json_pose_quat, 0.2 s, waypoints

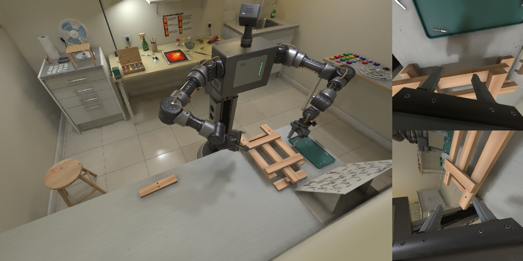R 408 -192 191, -28 77 -57, 50 -39 -77, 70. L 491 150 100, 6 -27 -96, 93 -34 16, 68. Base. Camera 921 -689 975, -64 26 -73, 40 92 -2
{"right": {"position": [0.408, -0.192, 0.191], "rotation": [0.461, -0.835, -0.301, 0.002], "gripper": 0.070}, "left": {"position": [0.491, 0.150, 0.100], "rotation": [0.131, 0.817, 0.559, -0.050], "gripper": 0.068}, "base": [0.000, 0.000, 0.000]}

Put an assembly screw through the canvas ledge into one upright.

{"left": {"position": [0.495, 0.199, 0.090], "rotation": [0.167, 0.688, 0.704, -0.062]}}
